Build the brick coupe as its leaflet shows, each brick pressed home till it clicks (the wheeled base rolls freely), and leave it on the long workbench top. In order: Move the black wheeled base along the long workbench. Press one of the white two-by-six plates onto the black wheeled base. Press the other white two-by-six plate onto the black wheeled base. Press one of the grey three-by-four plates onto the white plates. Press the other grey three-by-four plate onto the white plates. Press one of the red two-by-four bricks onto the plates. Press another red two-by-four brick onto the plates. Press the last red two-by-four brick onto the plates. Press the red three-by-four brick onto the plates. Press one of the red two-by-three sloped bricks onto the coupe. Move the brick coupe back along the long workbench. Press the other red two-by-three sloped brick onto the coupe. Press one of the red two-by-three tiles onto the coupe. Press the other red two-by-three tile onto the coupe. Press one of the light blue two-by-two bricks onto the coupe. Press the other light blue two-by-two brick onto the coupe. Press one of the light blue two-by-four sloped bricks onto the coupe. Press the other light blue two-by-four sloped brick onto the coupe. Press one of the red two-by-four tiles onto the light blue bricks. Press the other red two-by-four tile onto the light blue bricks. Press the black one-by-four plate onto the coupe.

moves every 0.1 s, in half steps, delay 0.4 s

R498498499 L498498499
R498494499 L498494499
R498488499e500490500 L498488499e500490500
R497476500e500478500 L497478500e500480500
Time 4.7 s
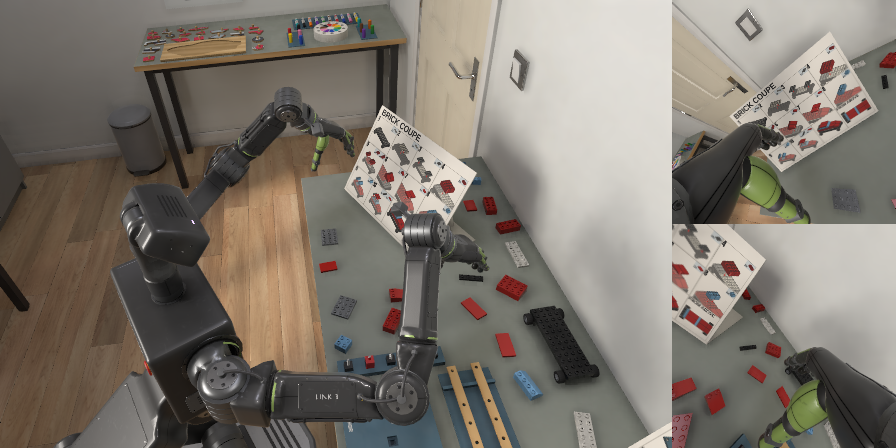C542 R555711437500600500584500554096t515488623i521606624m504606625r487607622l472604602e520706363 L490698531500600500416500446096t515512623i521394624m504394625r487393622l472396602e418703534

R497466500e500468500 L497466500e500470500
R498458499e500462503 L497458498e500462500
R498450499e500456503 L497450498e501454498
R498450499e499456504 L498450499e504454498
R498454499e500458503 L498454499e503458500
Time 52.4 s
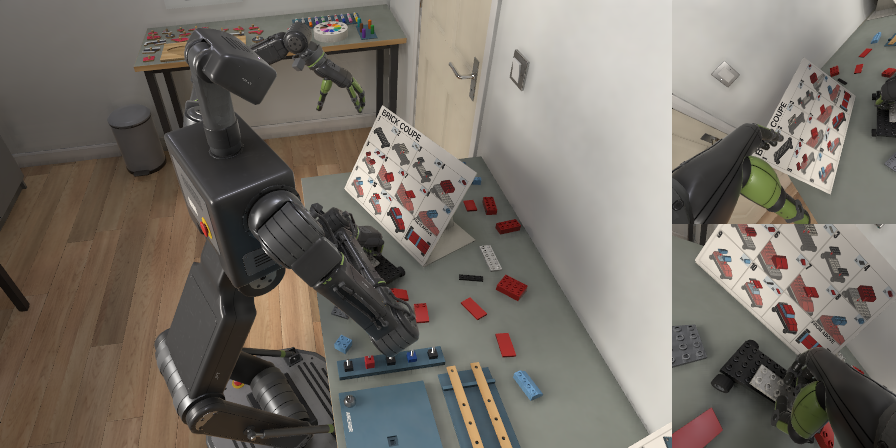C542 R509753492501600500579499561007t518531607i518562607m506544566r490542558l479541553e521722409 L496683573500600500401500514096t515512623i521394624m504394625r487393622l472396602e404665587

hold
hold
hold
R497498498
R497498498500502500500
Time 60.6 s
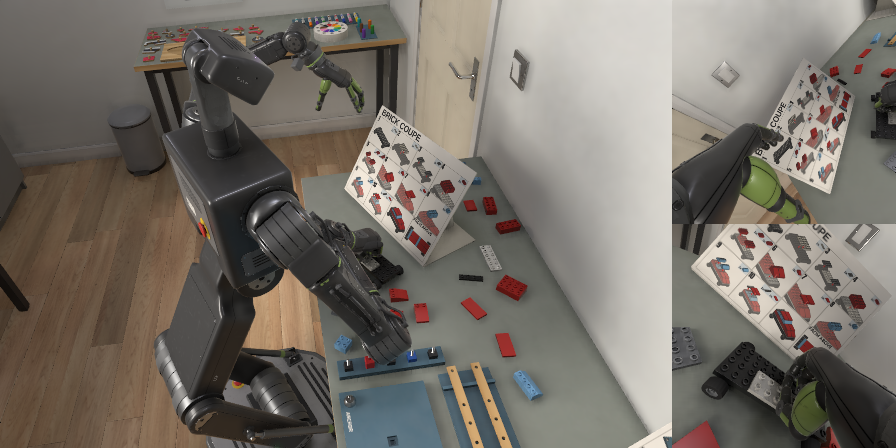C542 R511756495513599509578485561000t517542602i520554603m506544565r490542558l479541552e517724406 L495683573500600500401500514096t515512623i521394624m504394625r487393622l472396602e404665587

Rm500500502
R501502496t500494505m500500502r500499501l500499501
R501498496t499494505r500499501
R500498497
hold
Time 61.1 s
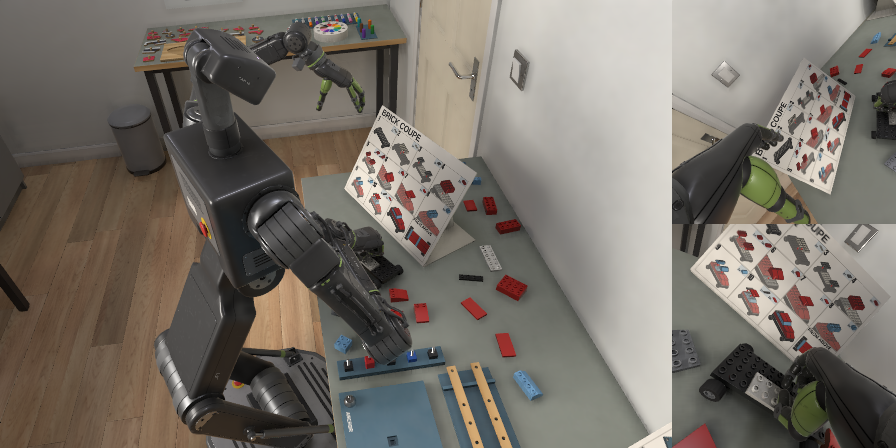C542 R511755495514599510578483561000t518539605i519557608m507543572r490541565l479540558e517724406 L495683573500600500401500514096t515512623i521394624m504394625r487393622l472396602e404665587

hold
hold
Li499500500m500507500r500502500
Li497500500m500533494r500520501l501508504
Li495500500m501555473r501552487l503537506
Lm502549457r502561457l507561486
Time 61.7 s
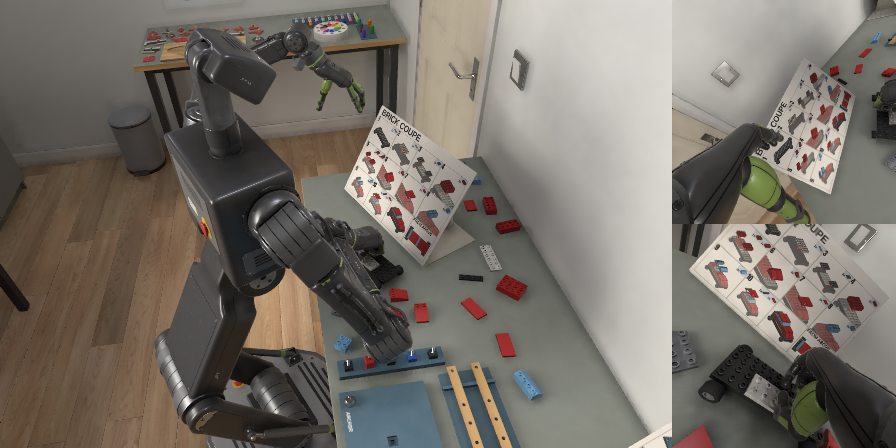C542 R512754495514599509578483561000t518537607i519557608m507543574r490540566l479539559e517724406 L495683573500600500401500514096t515512623i521394624m504394625r487393622l472396602e404665587

Rt499496502 Li497500500m502525462r502539448l506551460
Lm501507480r502512463l504524456
Lm500502493r501501489l500503476
Lm500501495r500500498l500500493
R500498497t499492502i499504500 L500496497t500495501i500509501m500500496r500500497l500499495
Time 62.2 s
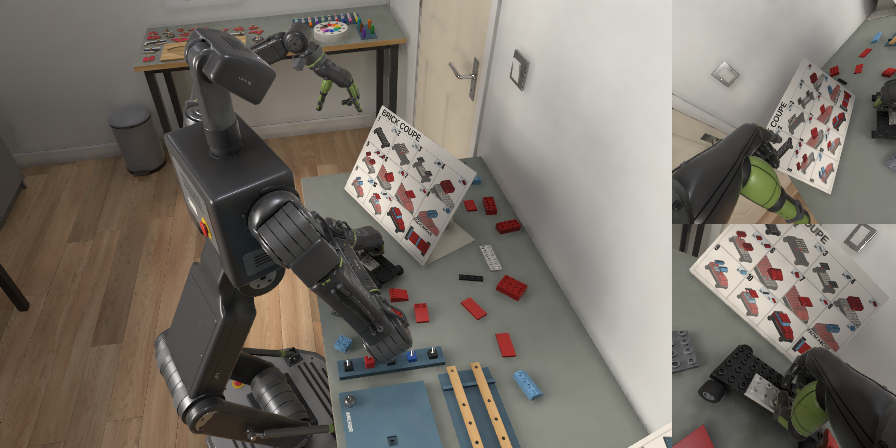C542 R512754495514599509578483561000t518537607i519557608m507543574r490540566l479539559e517724406 L495683573500600500401500514074t515512623i517396624m505449598r489448605l475438606e404665587

R504480498t499491502 L500480497503496500500t500488501i500516500
R512456504t500492501 L500462497503490500500t500486501i500515496l500500497
R522428511t501500499e527484533 L499452494507480500500t500488497i500514486
R528410516t501504498e536478545 L499450494510472500500t500490491i501512484
R534400515499496502500e539472547 L499470494513468500500t500488483i501510489
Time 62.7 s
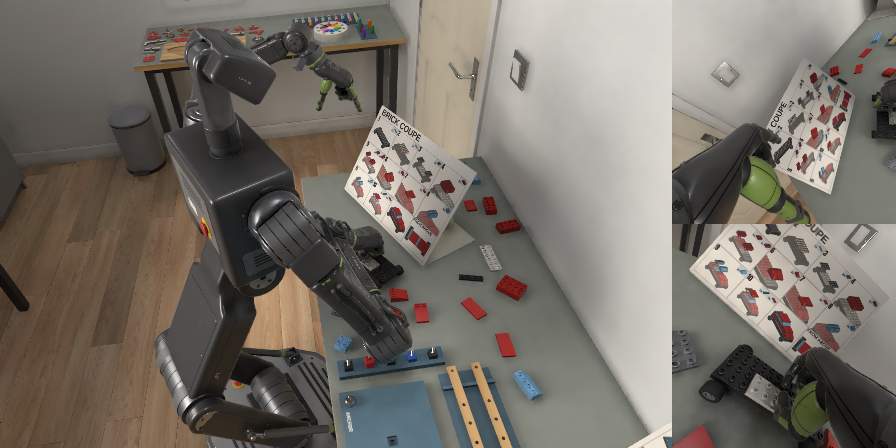C542 R512754495514599509578484561000t517535607i519558608m507543574r490540566l479539559e517724406 L495683573500600500401500514068t515511623i515398625m506457575r490460568l479461562e404665587

R535394514498492503500t500503499e542466544 L499496494513468500500t500491486i501510496
R539398512498488503500e544458538 L500514493509474502500t501489491i502510499
R542402511498484503500e546454532 L499518494506482502500t501489497i501505500
R551406506498484503500e546450522 L499512494t501489499i500505500
R562410502498484503500 L498504496t500499500i500503499
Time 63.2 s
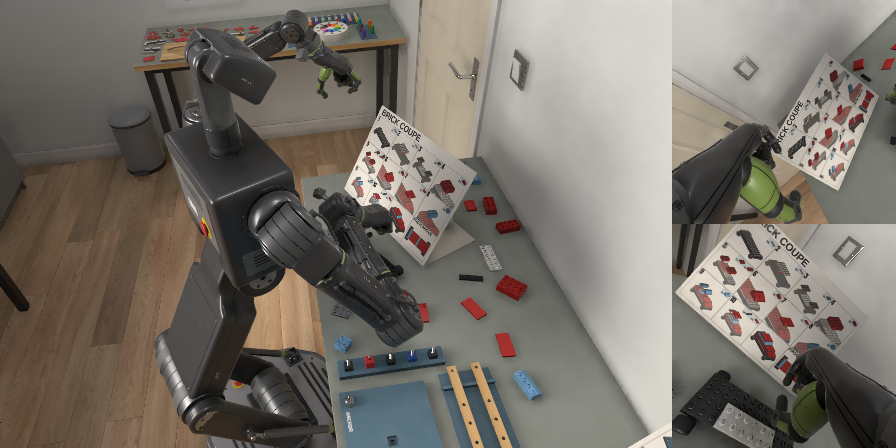C542 R518735498513599509577484562005t518532607i518561608m507543574r490540566l479539559e525719414 L495673573500600507400500493034t516489615i516423608m506456574r490460566l478461560e408661588

R572418494498484503500 Lt500495498i502510496m500500498r500499498l501499498
R577426488498484503500 Lt500499500i500501500m501500500r500499500l501500500
R582430482498484503500 Lt501498500m500500501
R583430480498484503500 Lt501498499i500501500m500500501l500500501
R581430476498484503500 Lt501498500i500499500
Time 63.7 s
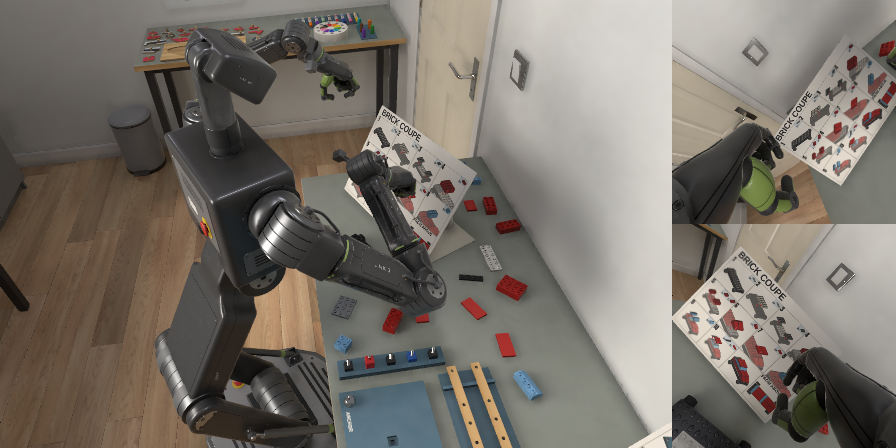C542 R531709501509599508568488572004t517533606i518561608m507543574r490540566l479539559e537706422 L495676573497599512402500479014t517474607i517434608m506457574r490460566l478461560e410661588

R577436468496484502500
R565448444497484500500 Lt500500501
R550462420499484502500
R529480402498484503500
R513494394496484502500
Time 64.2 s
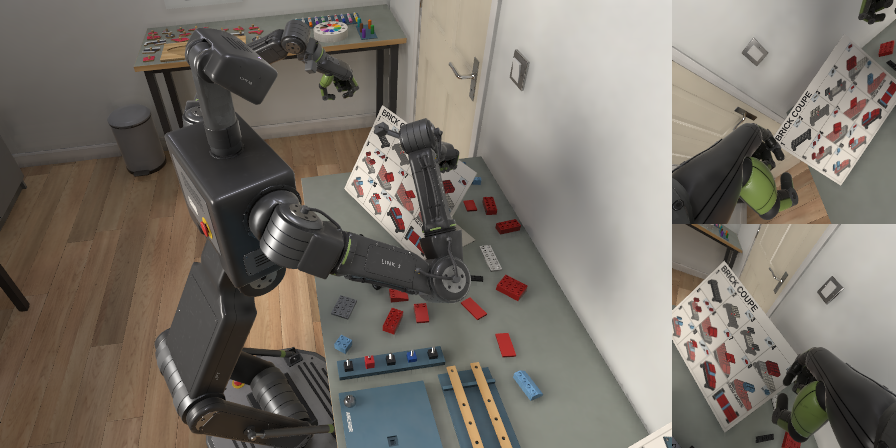C542 R553689497504600506556493582004t517533606i518561608m507543574r490540566l479539559e546692417 L495676573497599512402500480009t518471605i518437607m506457574r490459566l479461559e409661588

R505500391496484502500
R503502394496484502500e474488402
R502504408496484502500e471476405
R499504432496486502500e475480431
R499506479
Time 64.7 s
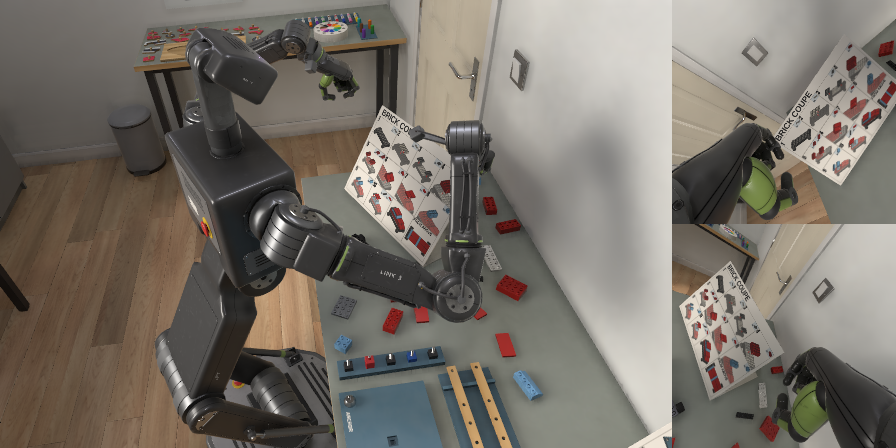C542 R565681476502600503543496590004t517533606i518561608m507543574r490540566l479539559e546687400 L495676572497599512402500480010t518471606i518435607m506457574r490459566l479461560e409661588

R499506522
R499504527
hold
hold
hold
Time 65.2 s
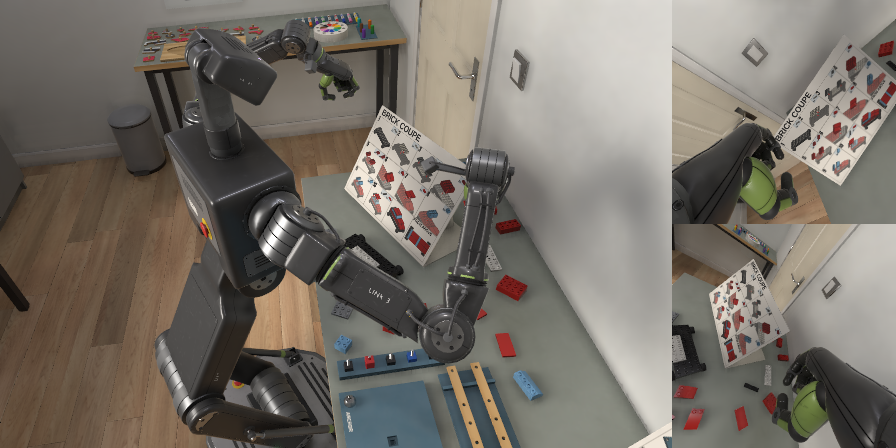C542 R566682455500600501531499595004t517533606i518561608m507543574r490540566l479539559e540683380 L495676572497599512402500480010t518471606i518435607m506457574r490459566l479461560e409662588

hold
R498498499
R499498502
hold
R497498500 L498498499
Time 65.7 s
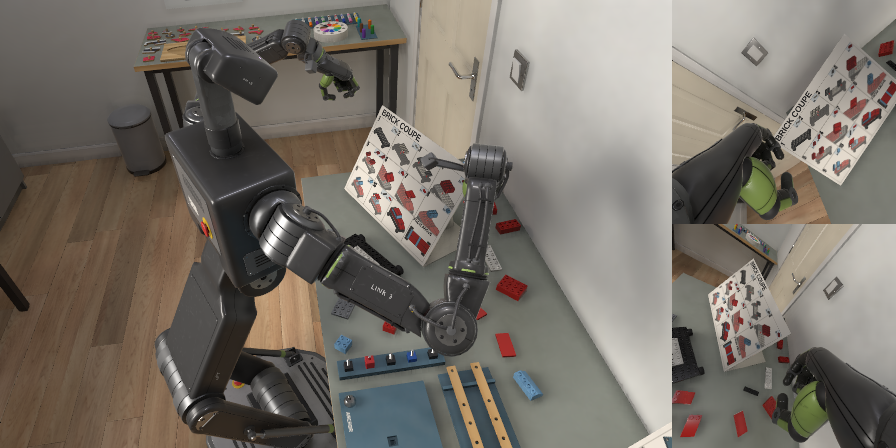C542 R566683459500600500531500595004t517533606i518561608m507543574r490540566l479539559e541684382 L495676572497599512402500480010t518471606i518435607m506457574r490459566l479461560e409662588

hold
hold
R497498498
B500497498
B500490491
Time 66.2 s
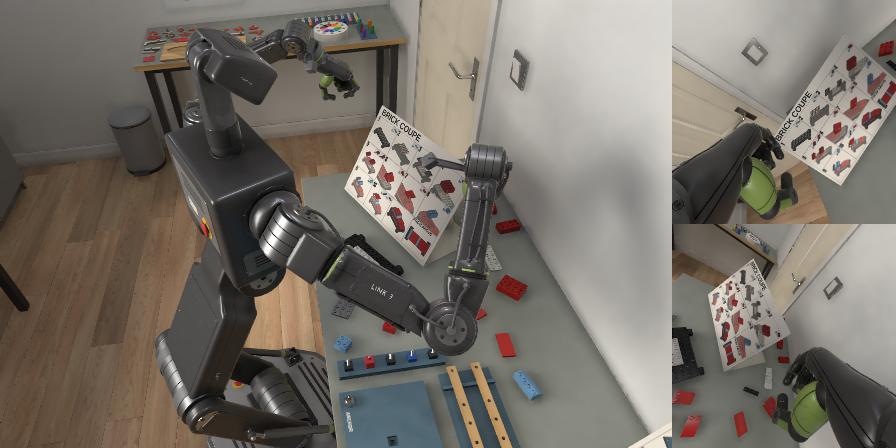C542 R566683459500600500531500595004t517533606i518561608m507543574r490540566l479539559e541684383 L496676572497599512402500480010t518471606i518435607m506457574r490459566l479461560e409662588

B500479480
B500468470
B500458462
B500451455
B499446450
B499443448
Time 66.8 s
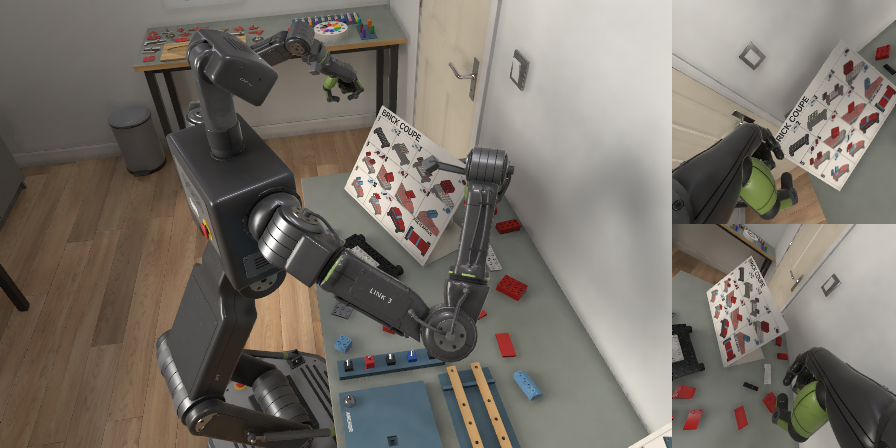C542 R567682453501600500534500594004t517533606i518561608m507543574r490540566l479539559e541684376 L500677568498599511402500482010t518471606i518435607m506457574r490459566l479461560e416662585

B499441446
B499443447
B499447451
B499452456
B500460463
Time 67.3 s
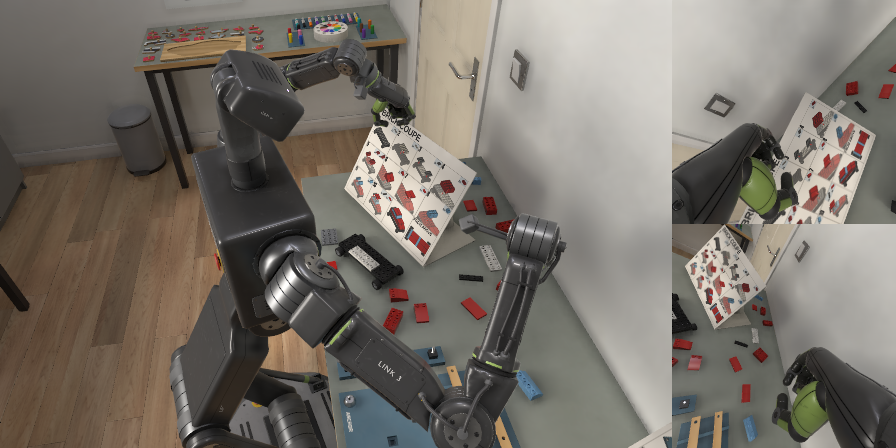C542 R579683405500600500550500587004t517533606i518561608m507543574r490540566l479539559e539684335 L533676530500599512400500500010t518471606i518435607m506457574r490459566l479461560e452661563

B500470472
B500480481
B500491491
hold
hold
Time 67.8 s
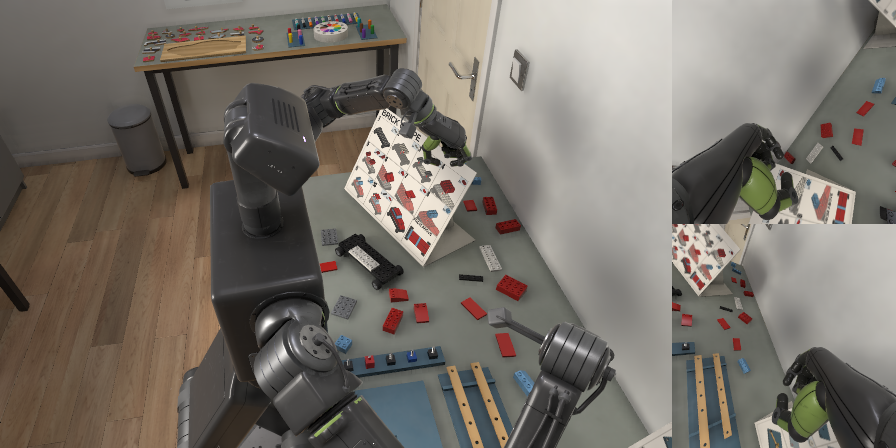C542 R580683355500600501565499576004t517533606i518561608m507543574r490540566l479539559e529684294 L558676486502599512402500518010t518471606i518435607m506457574r490459566l479461560e483661534

hold
hold
hold
hold
hold
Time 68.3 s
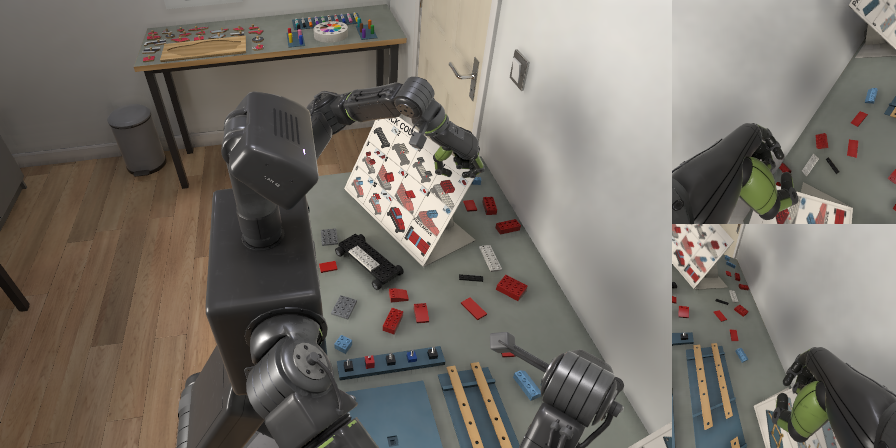C542 R579683347500600500567500574004t517533606i518561608m507543574r490540566l479539559e526684287 L561676479502599512402500521010t518471606i518435607m506457574r490459566l479461560e488662528

hold
L513506510500498500500
L531518516503494500500
L544544518503492500500
L551570521504490498500
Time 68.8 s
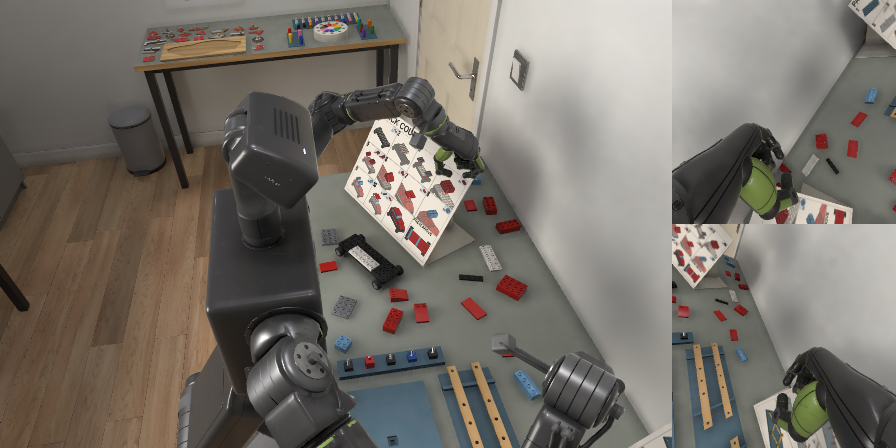C542 R579683346500600500567499574004t517533606i518561608m507543574r490540566l479539559e526684286 L561676478502599512402500521010t518471606i518435607m506457574r490459566l479461560e489662528

L553584525504488498500
L551588526504488498500
L551588526504488498500
L551588526504488498500
L552590524507488498500
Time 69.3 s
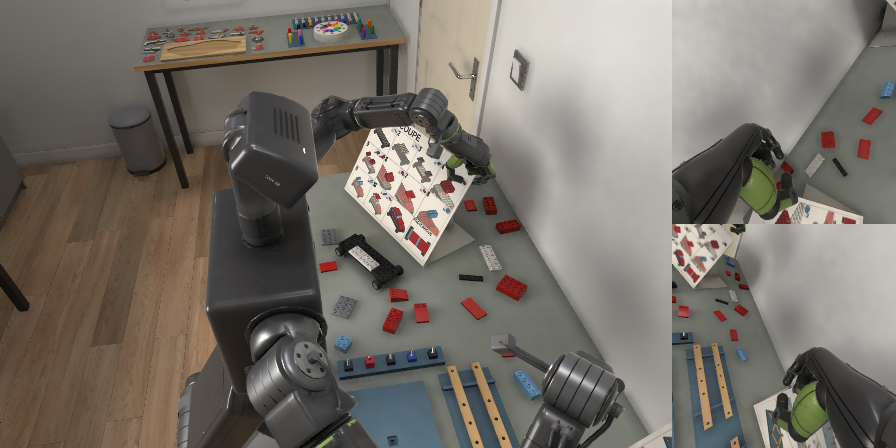C542 R579683346500600500567500574004t517533606i518561608m507543574r490540566l479539559e526684286 L571686483502599514401499515010t518471606i518435607m506457574r490459566l479461560e492665526

L555590524507488498500e530532477
L555590524504488498500e532532474
L555590524504488498500e533536470
L555590524504488498500e538538463
L555588524504488498500e541536459
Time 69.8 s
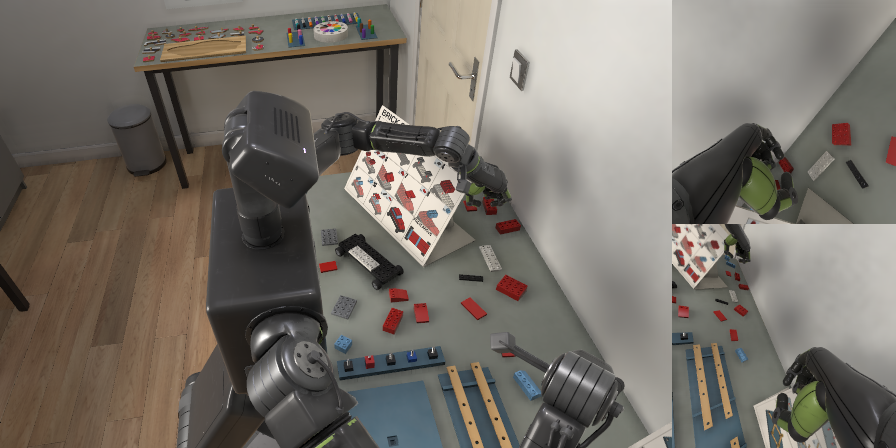C542 R579683346500600500567500574004t517533606i518561608m507543574r490540566l479539559e526684286 L585711490500598518400499504010t518471606i518435607m506457574r490459566l479461560e497675522

L550584523504488498500
L544580521504488498500
L530566513504492498500
L515548506
L505524504
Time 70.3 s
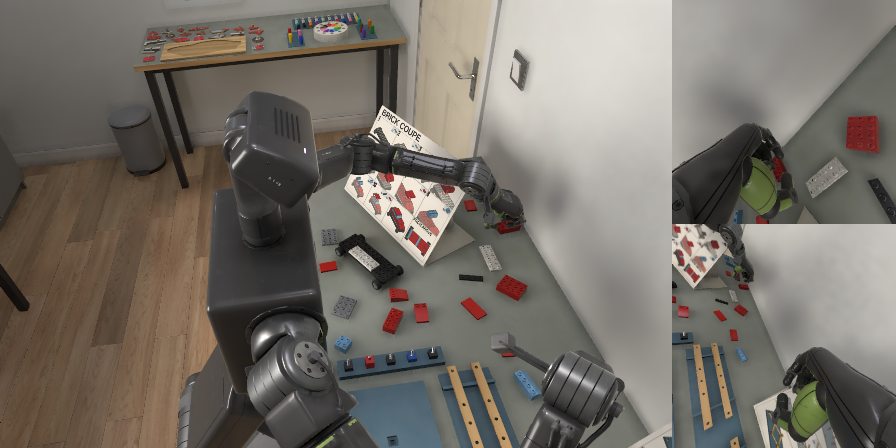C542 R579683346500600500567500574004t517533606i518561608m507543574r490540566l479539559e526684286 L601736497497598521400499493010t518471606i518435607m506457574r490459566l479461560e506684514

hold
L498498499
hold
hold
hold
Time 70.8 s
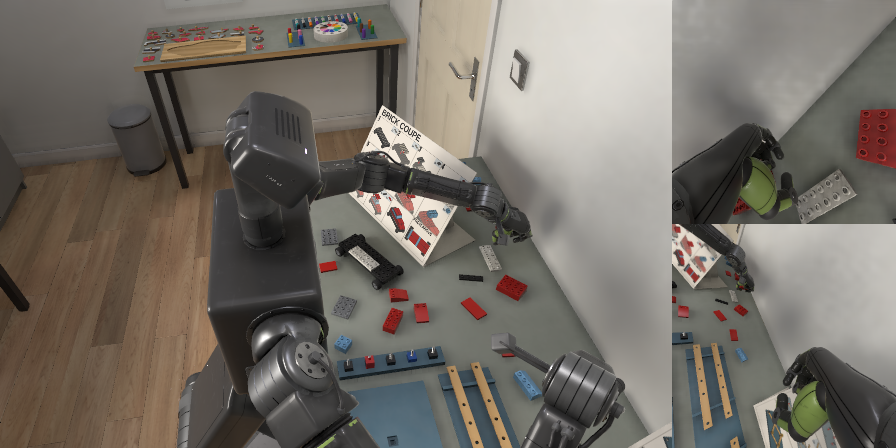C542 R579683346500600500567500574004t517533606i518561608m507543574r490540566l479539559e526684286 L608752500496597523401499487010t518471606i518435607m506457574r490459566l479461560e513691505

L490482500
L480470497
L455478493501500498500
L437498487503502500500
L452514491
L478524496
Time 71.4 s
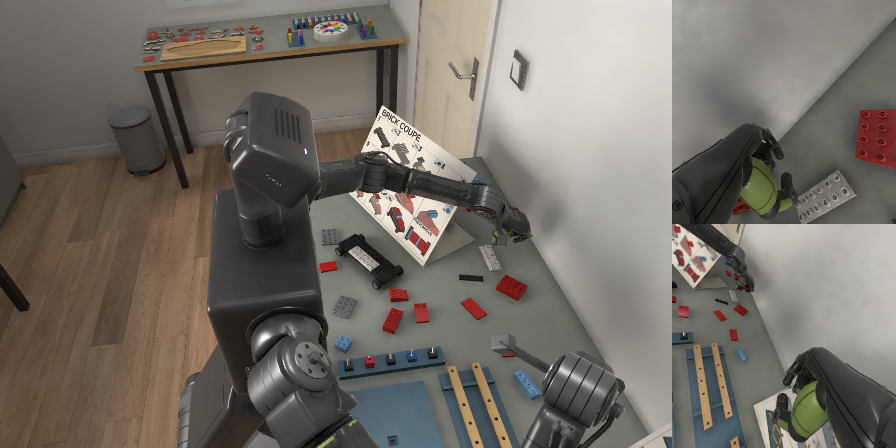C542 R579683346500600500567500574004t517533606i518561608m507543574r490540566l479539559e526684286 L608751500497597523401500487010t518471606i518435607m506457574r490459566l479461560e512690506

L494518498
hold
hold
hold
hold
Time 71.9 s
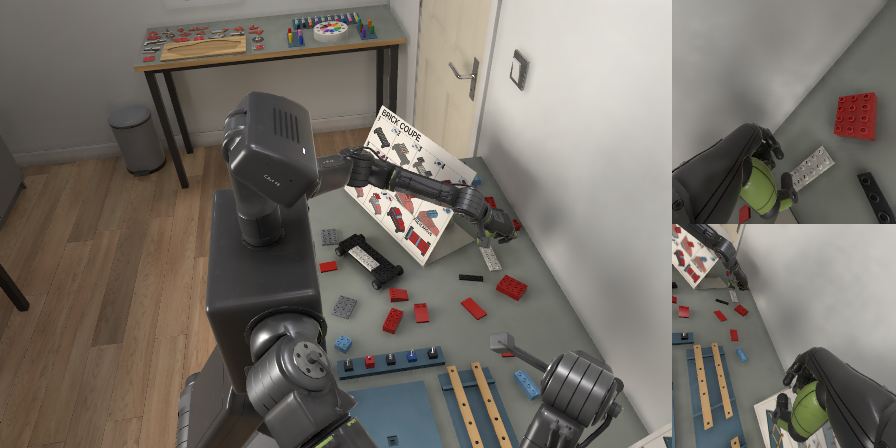C542 R579683346500600500567500574004t517533606i518561608m507543574r490540566l479539559e526684286 L597751498498597525401501488010t518471606i518435607m506457574r490459566l479461560e504691512

hold
hold
L498514499
L498530499e503506492
L496538499497502500500
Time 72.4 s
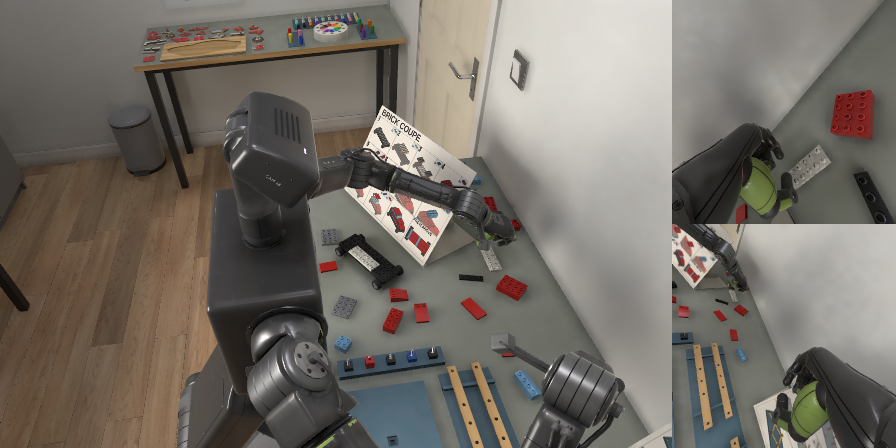C542 R579683346500600500567499574004t517533606i518561608m507543574r490540566l479539559e526684286 L597752498497597525401500488010t518471606i518435607m506457574r490459566l479461560e504692512

L497536500
L498532499500500500500
L498524499
L497512500
L497502500
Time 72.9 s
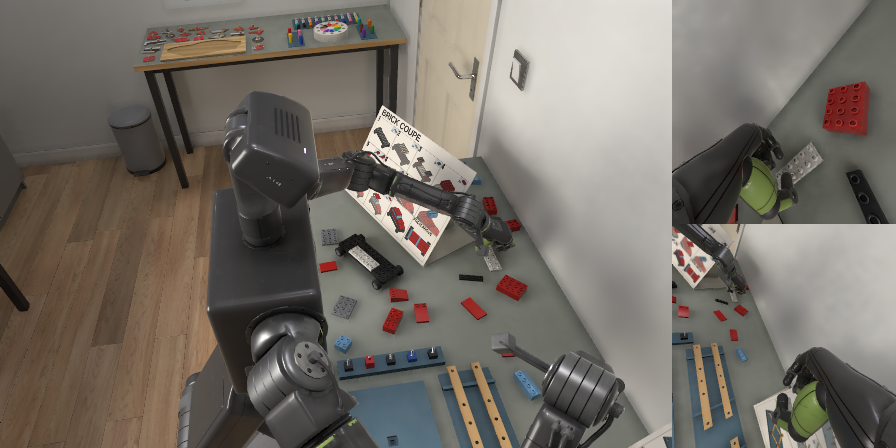C542 R579683346500600500567500574004t517533606i518561608m507543574r490540566l479539559e526684286 L597759498497597524401500489010t518471606i518435607m506457574r490459566l479461560e504693511

Li500499501
hold
Lt500495500i500504501
hold
Lt500499500i500504501
Li500501500
Lt501497498i501502499m500500499r500500499l500500499
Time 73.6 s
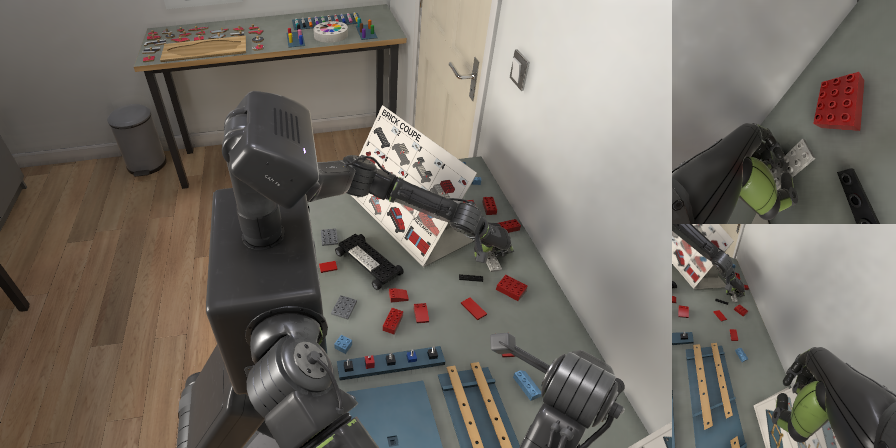C542 R579683346500600500567500574004t517533606i518561608m507543574r490540566l479539559e526684286 L597763498497597524401500488010t518471606i518435607m506457574r490459566l479461560e505695509

Lt501494497i501504498m500500497r500500497l500500497
Li501505498m500500497
L498494499t501493497i501506498m500500497r500500497l501500497
L495478494m500500497r500500497
L489460484t500494498m500500497l501499498
L479450461t500497499i500503499m500500497r500500497l500500498
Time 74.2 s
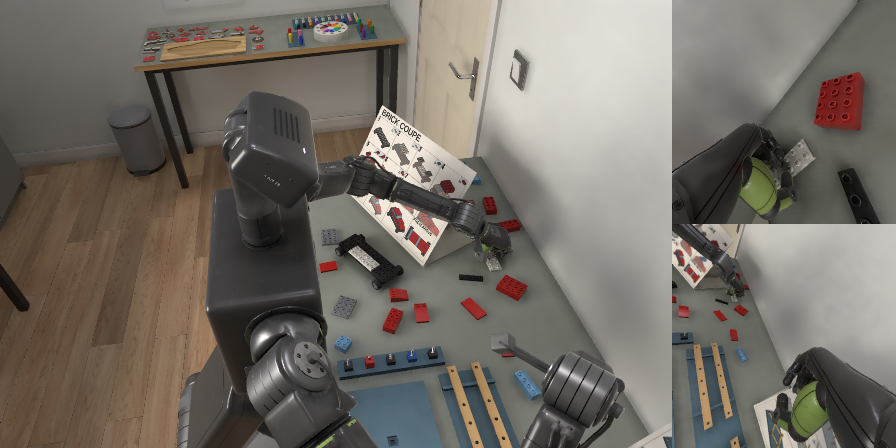C542 R579683346500600500567500574004t517533606i518561608m507543574r490540566l479539559e526684286 L597763498497597524401500488007t518470606i518438607m506457572r490459564l479461558e505695509

L471448435m500500497l500500498
L466448419500498500500m500499498r499499498l500499499
L465450413500496500500t500496498l500499499
L465452411499494502500t500495498i501504498m500499499r500499499l500499499e523500483
L465454411499492502500i501505498m500500498r500499498l500499499e531500476
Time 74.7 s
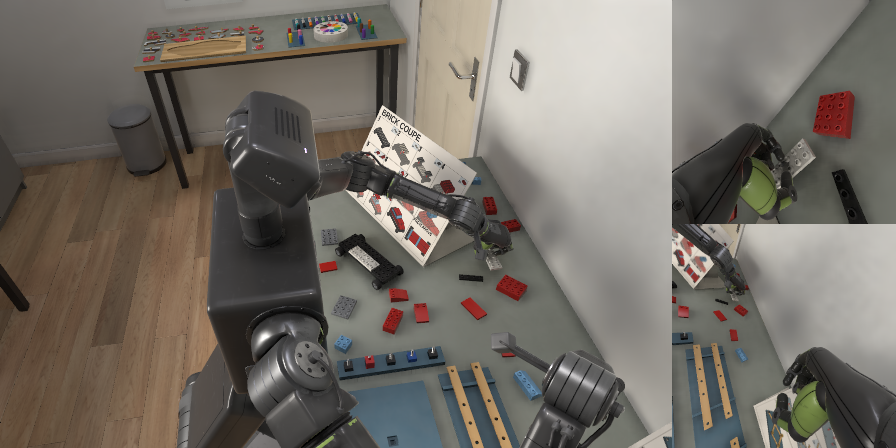C542 R579683346500600500567500574004t517533606i518561608m507543574r490540566l479539559e526684286 L594755491497597524401500488007t518469607i518438608m506456567r491459560l479460554e504694511

L462456411499492502500t500494497m500500498l500499499
L459456411502492501500i501506497r500499498
L462456411502490501500m500499499l500500499
L465458411499492502500t500493497i501507497
L466462412499494502500
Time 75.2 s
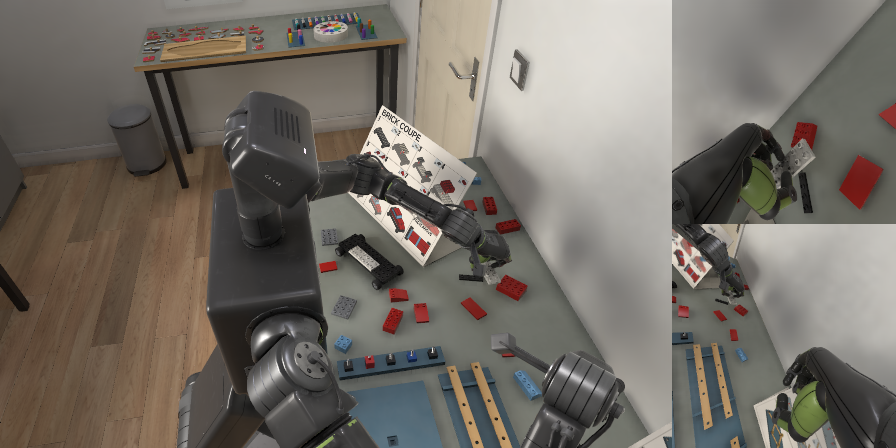C542 R579683346500600500567500574004t517533606i518561608m507543574r490540566l479539559e526684286 L585742467496597523401500483007t518469607i518438608m506456564r490458558l478459552e507694508

L468468416e542502441
L474482435
L483496457
L490502480t501496499
Li500502500
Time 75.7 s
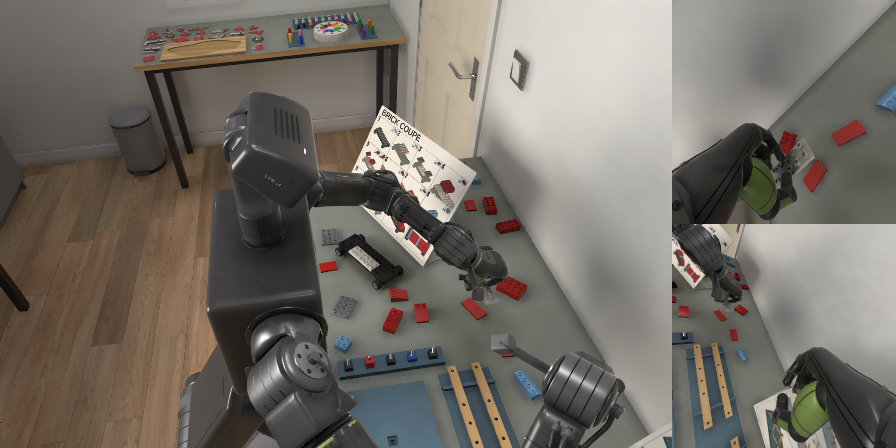C542 R579683346500600500567500574004t517533606i518561608m507543574r490540566l479539559e526684286 L575732443494597523403500476007t517469607i518438608m506455563r490457556l478458551e517697495

Lt500501503i500502503m500502511r500502510l501503509
Lt499500503
Lt499498502i500503502
Lt499496500i500503500
Lt500499499i500501499
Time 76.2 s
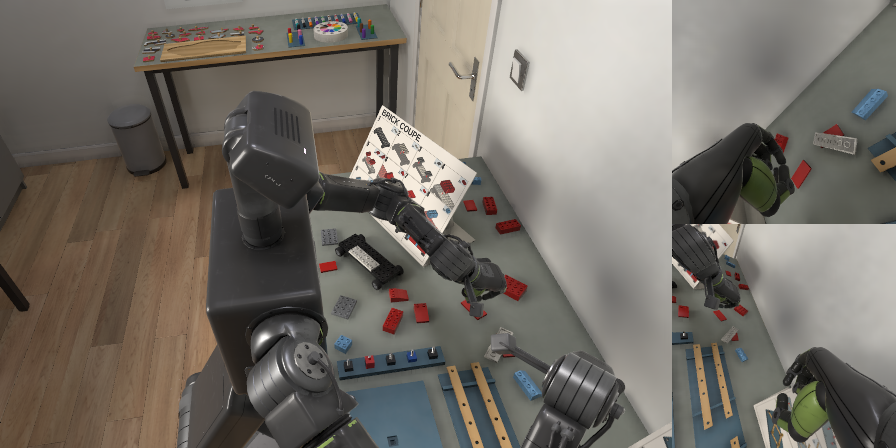C542 R579683346500600500567500574004t517533606i518561608m507543574r490540566l479539559e526684286 L573731435494597523403500476000t518461604i519445605m506455564r490458557l478459551e522698488

Lt501497498i501504498m500500499r500500499l500499499
Lt501494497i501506497m500500497r500500497l501500497
Lt501494497i501507497m500500497l501500497
Lt501494497m500500497r500500497l501500497
Li501506496m500500497r500500497l500500497
Lt501493496m500500497r500500497
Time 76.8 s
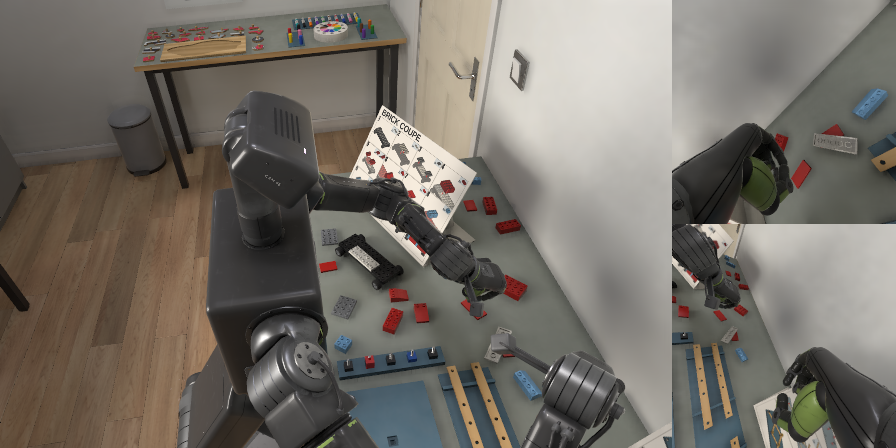C542 R579683346500600500567499574004t517533606i518561608m507543574r490540566l479539559e526684286 L573731435494597523403499477000t518460606i519448608m507457573r490459565l479461559e522698488

Lm500500497r500500497l500500498
Lm500500497r500500497l500499498
Lm500500497l500499498
Lm500500497r500499498l500499498
Lm500499498
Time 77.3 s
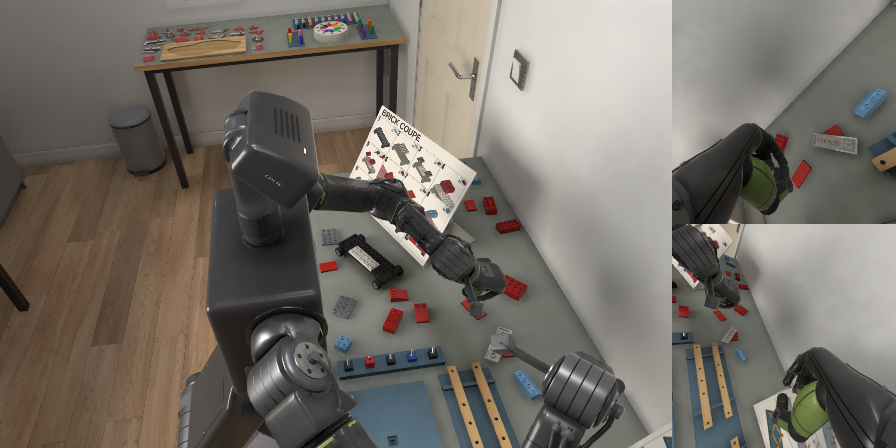C542 R579683346500600500567499574004t517533606i518561608m507543574r490540566l479539559e526684286 L573731435494597523403499477000t517459606i519449607m507457568r490460560l479461555e522698488

L498498503m500499498r499499499l500499499
Lm500499499r499499499l500499499
Ll500499499
Lr500499499
Lr500499499
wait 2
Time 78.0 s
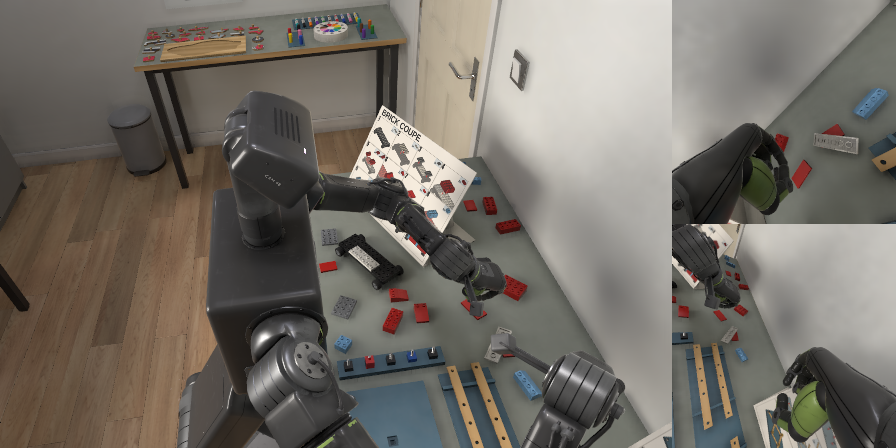C542 R579683346500600500567499574004t517533606i518561608m507543574r490540566l479539559e526684286 L573731435494597523403499477000t517459606i519449607m507455563r490458556l478459551e522698488

Lr500499500
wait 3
Rt500499502i499502503
Rt501491510i498511512
Rt501478517i497528517
Rt498462514i497537511
Rt498466506i500530502
Rt497478499
hold
hold
